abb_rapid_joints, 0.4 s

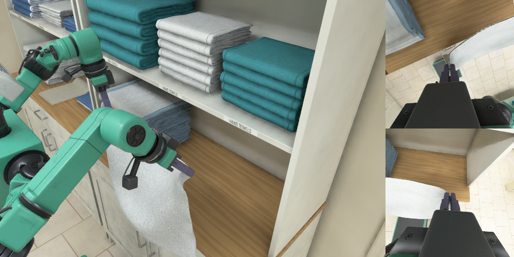R joints 70 129 -31 120 119 -79 6, 335 -463 330, 63 -4 -77, -2 -100 4, 4. L joints 126 4 -69 87 120 -104 77, 340 -106 333, 10 -13 -99, -31 -95 9, 3. Torso joints 679. Camera -37 -865 810, 58 60 -55, 72 -69 0
T_ROB_R: MoveAbsJ [69.5,129.1,-30.9,119.8,119.2,-79.1,5.7], vmax, fine, tool0;
T_ROB_R: g_MoveTo 4.0;
T_ROB_L: MoveAbsJ [125.7,4.1,-69.3,87.2,120.2,-104.1,76.9], vmax, fine, tool0;
T_ROB_L: g_MoveTo 2.8;
Set_torso [678.9];

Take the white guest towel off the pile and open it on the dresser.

T_ROB_R: MoveAbsJ [64.9,129.1,-34.8,123.8,115.5,-79.5,7.6], vmax, fine, tool0;
T_ROB_R: g_MoveTo 0.0;
T_ROB_L: MoveAbsJ [120.0,3.8,-72.9,91.9,119.5,-101.9,78.4], vmax, fine, tool0;
T_ROB_L: g_MoveTo 0.2;
